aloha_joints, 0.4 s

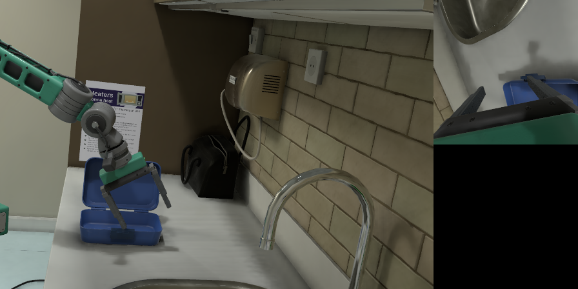R joints -25 0 29 91 -12 31 -102, 553 297 98, 36 36 -86, -60 -61 -51, 110. Torso joints 505. Camera 1334 -703 575, -50 84 -22, 83 54 14
[-0.437, -0.006, 0.503, 1.581, -0.201, 0.545, -1.773, 1.00, 0.505]

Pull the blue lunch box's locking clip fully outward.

[-0.400, 0.022, 0.516, 1.571, -0.222, 0.513, -1.789, 1.00, 0.505]
